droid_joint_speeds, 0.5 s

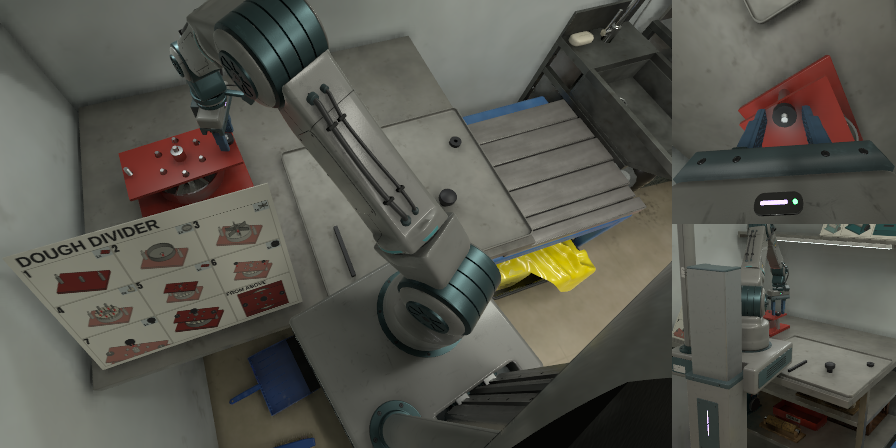R joints -22 46 -11 86 11 49 130, 625 149 111, 0 0 -100, -84 54 0, 46. Torso joints 608. Base. Camera 18 224 809, 36 -24 -90, -51 -86 2

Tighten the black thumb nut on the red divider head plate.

[0.31, -0.02, 0.48, 0.01, -0.46, -0.02, -1.52, 0.58, 0.001, 0.000, 0.000, 0.000]
